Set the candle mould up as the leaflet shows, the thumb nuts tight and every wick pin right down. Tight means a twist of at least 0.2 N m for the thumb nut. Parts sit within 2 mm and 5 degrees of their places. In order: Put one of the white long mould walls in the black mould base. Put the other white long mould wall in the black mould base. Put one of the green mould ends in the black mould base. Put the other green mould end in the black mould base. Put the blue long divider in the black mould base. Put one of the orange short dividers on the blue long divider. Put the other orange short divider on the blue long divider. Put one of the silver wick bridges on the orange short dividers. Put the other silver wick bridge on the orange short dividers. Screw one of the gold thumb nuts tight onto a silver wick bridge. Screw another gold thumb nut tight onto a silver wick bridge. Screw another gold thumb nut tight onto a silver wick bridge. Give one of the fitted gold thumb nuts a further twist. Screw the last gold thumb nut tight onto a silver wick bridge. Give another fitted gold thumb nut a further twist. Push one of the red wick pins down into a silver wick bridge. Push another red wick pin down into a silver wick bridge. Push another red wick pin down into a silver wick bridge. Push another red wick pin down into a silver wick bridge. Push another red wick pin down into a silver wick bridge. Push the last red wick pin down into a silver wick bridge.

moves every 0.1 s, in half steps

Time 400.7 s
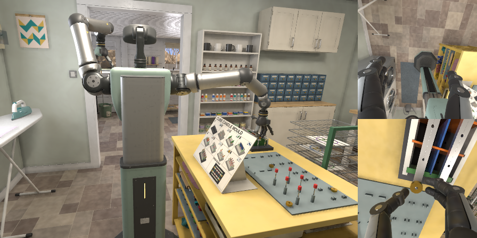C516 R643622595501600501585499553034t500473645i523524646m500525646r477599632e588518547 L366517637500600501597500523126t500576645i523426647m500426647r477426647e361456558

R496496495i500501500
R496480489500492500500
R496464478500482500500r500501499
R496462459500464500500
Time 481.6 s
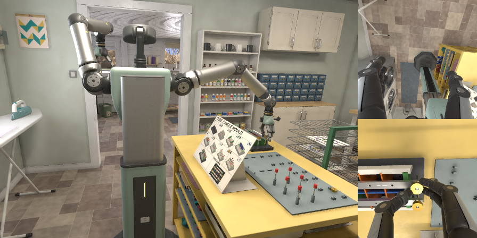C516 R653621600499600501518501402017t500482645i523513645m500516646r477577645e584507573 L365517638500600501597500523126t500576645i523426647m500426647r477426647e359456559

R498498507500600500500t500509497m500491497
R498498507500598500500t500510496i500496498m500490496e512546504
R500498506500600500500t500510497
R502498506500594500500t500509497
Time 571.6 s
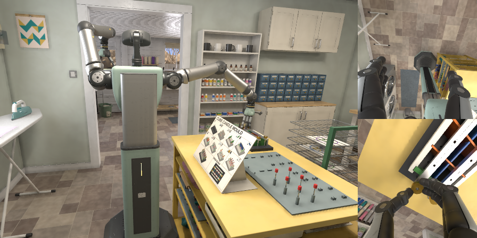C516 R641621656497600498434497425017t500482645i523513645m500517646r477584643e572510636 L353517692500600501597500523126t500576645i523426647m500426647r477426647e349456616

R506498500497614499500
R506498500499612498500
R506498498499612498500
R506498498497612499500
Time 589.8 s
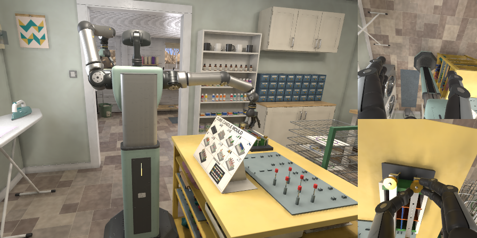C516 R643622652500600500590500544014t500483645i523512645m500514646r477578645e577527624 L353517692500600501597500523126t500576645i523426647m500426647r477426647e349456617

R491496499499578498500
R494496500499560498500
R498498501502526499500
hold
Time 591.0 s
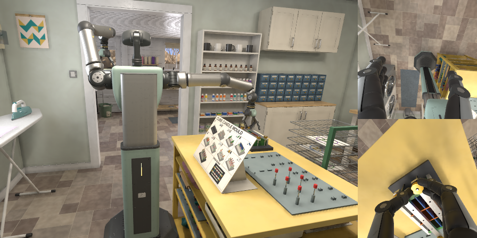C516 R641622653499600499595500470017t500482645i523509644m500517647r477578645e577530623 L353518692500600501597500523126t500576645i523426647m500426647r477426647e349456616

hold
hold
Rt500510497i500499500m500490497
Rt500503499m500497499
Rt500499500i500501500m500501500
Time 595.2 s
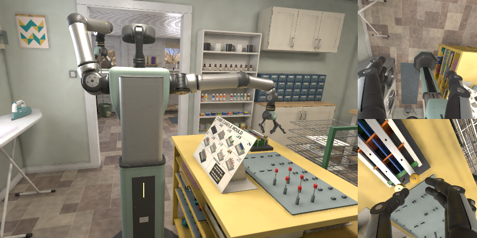C516 R654612597500600499595499468034t500473645i523525646m500525647r477602629e589524563 L365517639500600501597499522126t500576645i523426647m500426647r477426647e359456562

R492504501
R495498485501500502500
hold
hold
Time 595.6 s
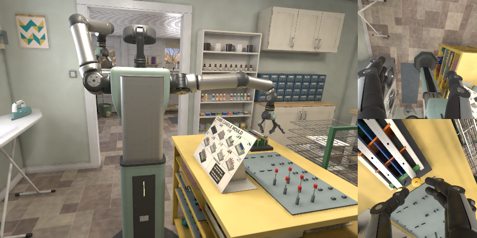C516 R654613598499600499595500468034t500473645i523525646m500525647r477602629e589524563 L366517640500600501598500522126t500576645i523426647m500426647r477426647e358456561

R489500498
hold
hold
R494500496500484500500e498506537
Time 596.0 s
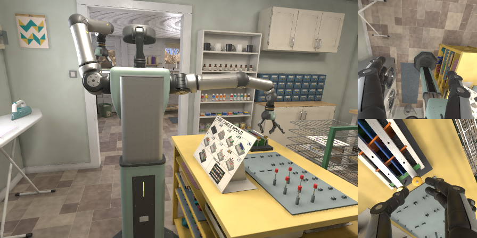C516 R654613598499600499595500468034t500473645i523525646m500525647r477602629e589524563 L366517641500600501598500522126t500576645i523426647m500426647r477426647e359456562

R494500494500464500500 L498500490
R494500496502444499500e496490536
R496500499503430501500
R494502500501420502500
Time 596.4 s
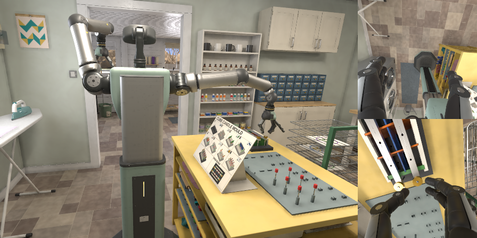C516 R654613598499600499600501506034t500473645i523525646m500525647r477602629e588520564 L366517640500600501598500522126t500576645i523426647m500426647r477426647e359456561

R495504504501412502500
R496502501501412502500
R496502499501414502500
R496502499503414501500
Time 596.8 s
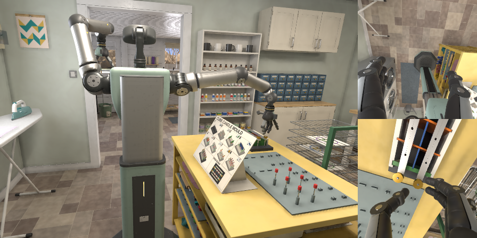C516 R654614600498600499575502566034t500473645i523525646m500525647r477602629e587517566 L366517641500600501598500522126t500576645i523426647m500426647r477426647e359456561

R496500499502412499500
R496500499500412500500
R496502501501412502500
R497502503501412502500
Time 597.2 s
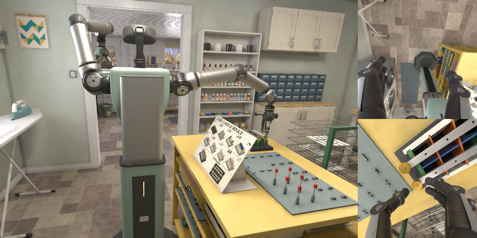C516 R654614600498600499520501598034t500473645i523525646m500525647r477602629e586514569 L366517640500600501598500522126t500576645i523426647m500426647r477426647e359456561

R497502503503412501500
R496502501503412501500
R497500499502412499500
R497500499502412499500
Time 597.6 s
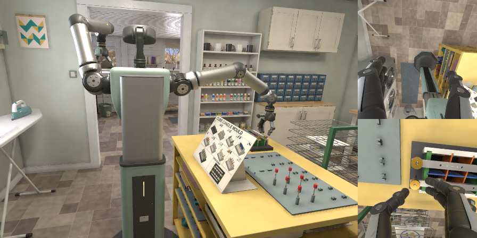C516 R655615602498600499454500589034t500473645i523525646m500525647r477602629e585510572 L366517640500600501598500522126t500576645i523426647m500426647r477426647e359456561

R496502501501416502500
R496502501501420502500
R498502501502432499500 L499502496
R498500501502450499500
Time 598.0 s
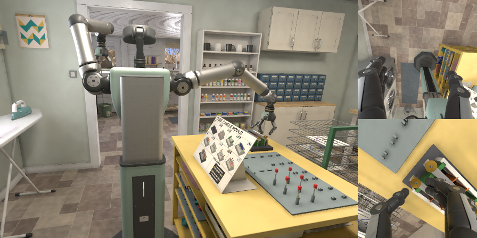C516 R655616602498600499413498549034t500473645i523525646m500525647r477602629e584509575 L366517641500600501598500522126t500576645i523426647m500426647r477426647e359456561

R496498499502468499500
R495498498500484500500
hold
hold
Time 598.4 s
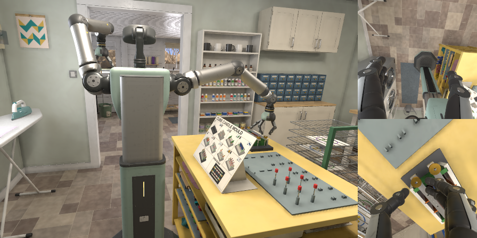C516 R655616603497600499407498535034t500473645i523525646m500525647r477602629e584508576 L366517640500600501598500522126t500576645i523426647m500426647r477426647e359456561

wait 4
R496498495
hold
hold
hold
R497512492504500499500
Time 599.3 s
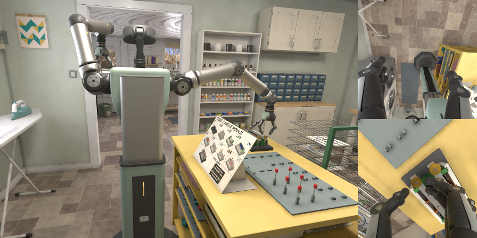C516 R655616603497600499407498536034t500473645i523525646m500525647r477602629e584508576 L366517640500600501598500522126t500576645i523426647m500426647r477426647e359456561

R498524488506500500500
R496526489
R497520492
hold
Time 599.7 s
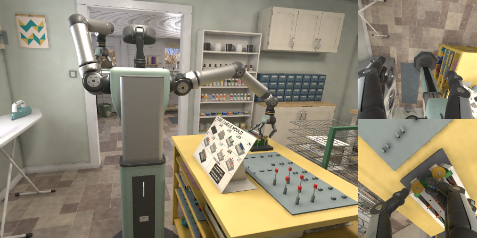C516 R655621601497600501407497536034t500473645i523525646m500525647r477602629e585511574 L366517640500600501598500522126t500576645i523426647m500426647r477426647e359456561

R495502498
hold
hold
Rt500502500i500499501m500497500
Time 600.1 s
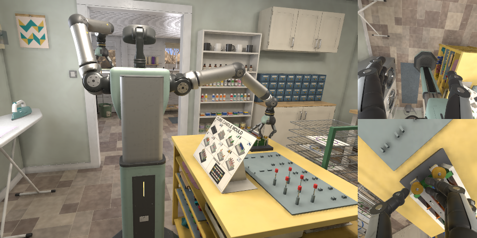C516 R655622601497600501407497536034t500473645i523525646m500525647r477602629e585511574 L366517640500600501598500522126t500576645i523426647m500426647r477426647e359456561

Rt500506500i500496501m500494500
R495500498t500509500i500492501m500491500
Rt500511500i500490500m500494500
Rt500505500i500494500m500494500
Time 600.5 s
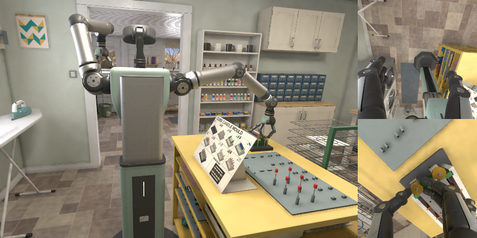C516 R655622601497600501407497536021t500480646i523517647m500518647r477602629e585511574 L366517640500600501598500522126t500576645i523426647m500426647r477426647e359456561

R497498497t500501499i500498499m500498499
Rt500504498i500498499m500494498r500498501
R497498497500506500500t500509496i500495497m500491496r500494505
R499498496500544500500t500512495i500493497m500490496r500494505
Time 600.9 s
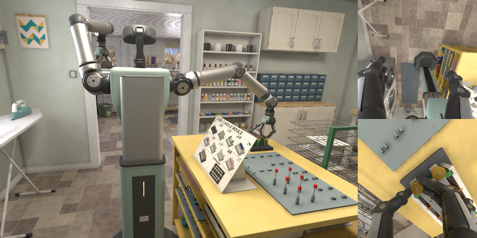C516 R655622601497600501409497541019t500481645i523513645m500517647r477599632e585512574 L366517640500600501598500522126t500576645i523426647m500426647r477426647e359456561

R502498493500586500500t500511496r500494505
R501498491500606500500m500490497r500494505
R501498491499602498500t500507498i500499500m500492498r500493505
R497498492499564498500r500493504
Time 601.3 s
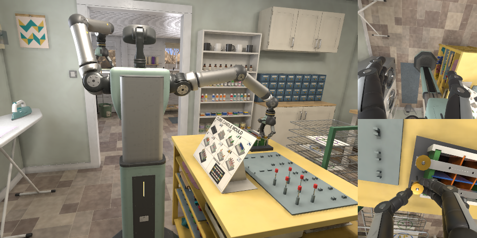C516 R656622601498600502459497591019t500481644i523512645m500518647r477592638e587515570 L366517640500600501598500522126t500576645i523426647m500426647r477426647e359456561

R496498495500524500500r500493504
Rm500490497r500493504
Rt500508497i500498499r500493504
R494498496499506498500t500511496i500495498m500488495r500493504
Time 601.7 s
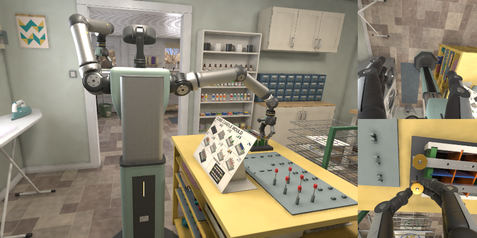C516 R656622600498600502463497593019t500481645i523512645m500518647r477584642e587516570 L366517640500600501598500522126t500576645i523426647m500426647r477426647e359456561

R497498492499542498500t500513495i500494498m500486495r500493503
R498498490500574500500
R497498491500556500500
R496498495500522500500t500508498i500498500m500490497r500499501
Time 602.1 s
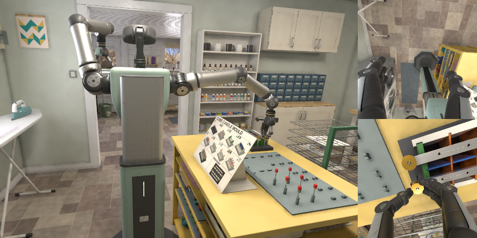C516 R656622600499600502499498600017t500483644i523511645m500517647r477578645e587517568 L366517640500600501598500522126t500576645i523426647m500426647r477426647e359456561

Rt500508497e500518530
Rt500509497i500497499m500488496
Rt500511495i500496498m500487495
R496498495499508498500t500512495i500495498m500486495
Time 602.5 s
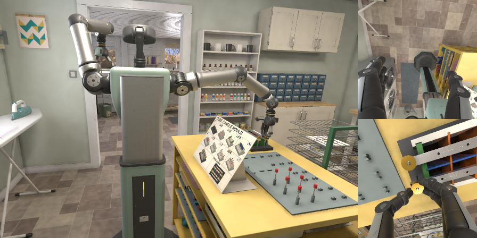C516 R656622600499600502500498600017t500483644i523511645m500517647r477578645e587516569 L366517640500600501598500522126t500576645i523426647m500426647r477426647e358456561

R497498492499542498500
R497498491500574500500t500509497i500497499m500488496
R495498491500558500500t500510496i500496498m500487495
Rt500511496m500486495
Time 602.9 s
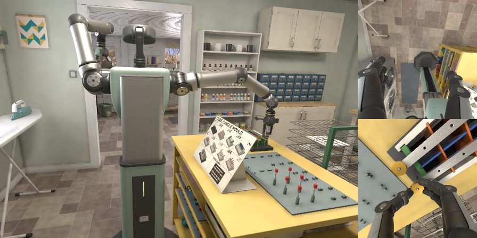C516 R656622599500600502537498593017t500483644i523510644m500517647r477578645e588518567 L366517640500600501598500522126t500576645i523426647m500426647r477426647e358456561

hold
Ri500497499
R498498494499508498500
R495498493499544498500
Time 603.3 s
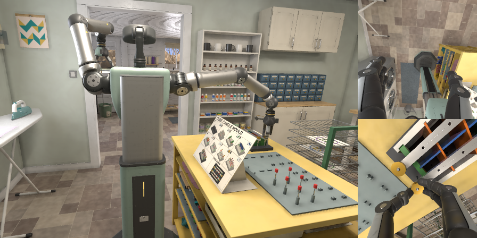C516 R656622599500600501543499590016t500483644i523510644m500517647r477578645e588518567 L366517640500600501598500522126t500576645i523426647m500426647r477426647e358456561

R493498492500574500500
R495498491500556500500
R495498493500524500500
hold
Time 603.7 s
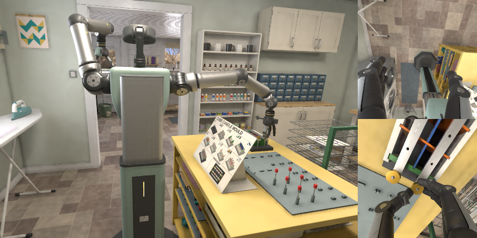C516 R655622598500600501569499572017t500483644i523509644m500517647r477578645e588520565 L366517640500600501598500522126t500576645i523426647m500426647r477426647e358456561

hold
R495498493500544500500
R493498492499580498500
R495498491499560498500i500499500
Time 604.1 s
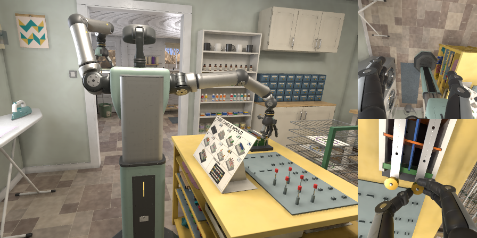C516 R655622598501600501589499545017t500483644i523507644m500518647r477578645e588521564 L366517640500600501598500522126t500576645i523426647m500426647r477426647e358456561

hold
R497498492500506500500i500501500m500484494
hold
R497498492500510500500
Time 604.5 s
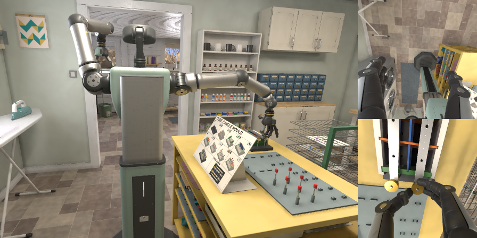C516 R655622598500600500591499541018t500483644i523508644m500518647r477578645e588521564 L366517640500600501598500522126t500576645i523426647m500426647r477426647e358456561

R495498491500544500500
R493498492499576498500
R493498492499560498500
R497498491500524500500i500503501
